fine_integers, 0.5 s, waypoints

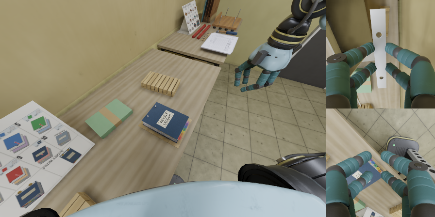R 357 -349 316, 0 0 -100, -99 -17 0, 12, tips 18 -21 131, 19 8 131, -19 8 131, -19 -21 131. L 375 622 304, 1 0 -100, 75 66 1, 12, tips 18 13 131, 19 -15 131, -19 -13 131, -19 15 130. Base. Camera 125 -13 571, 59 -10 -80, -18 -98 0
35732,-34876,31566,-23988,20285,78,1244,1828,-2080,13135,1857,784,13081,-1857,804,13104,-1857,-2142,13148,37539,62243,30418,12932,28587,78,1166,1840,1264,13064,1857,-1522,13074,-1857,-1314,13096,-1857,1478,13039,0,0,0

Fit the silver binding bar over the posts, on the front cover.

35743,-34859,31569,-23986,20283,81,1265,1824,-2076,13138,1857,774,13084,-1857,794,13107,-1857,-2145,13142,37421,61937,31884,12967,28610,-9,39,1832,-360,12303,1857,1029,11711,-1857,1253,11643,-1857,-910,11815,8,10,-3
